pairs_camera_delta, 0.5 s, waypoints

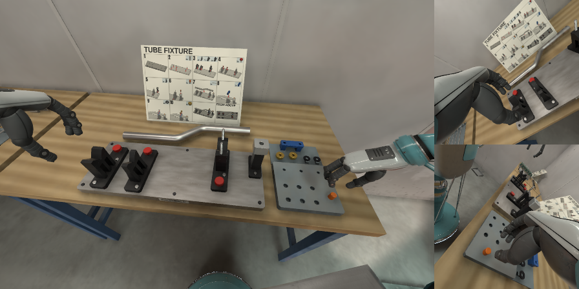R 331 102 437, -1 66 75, -97 -19 16, 29, tips 15 25 125, 24 69 125, 6 69 125. L -308 -6 324, 0 66 75, -3 75 -66, 53, tips 15 -13 125, 24 -81 126, 6 -80 125. Base. Camera 1337, 0 -67 -75

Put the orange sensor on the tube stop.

R: position x=+4 y=+23 z=+13 rotation rx=+0.0 ry=-5.5 rz=-6.8 grip=+1 thumb thumb_x=+1 thumb_y=-1 thumb_z=+0 index index_x=+0 index_y=+1 index_z=+1 middle middle_x=+0 middle_y=+0 middle_z=+0 | L: position x=-100 y=+33 z=-26 rotation rx=-0.1 ry=-0.3 rz=-0.2 grip=+1 thumb thumb_x=+0 thumb_y=+0 thumb_z=+0 index index_x=+0 index_y=+0 index_z=+0 middle middle_x=+0 middle_y=-1 middle_z=+0 | base forward=+0 left=+1 turn_left=+0.0
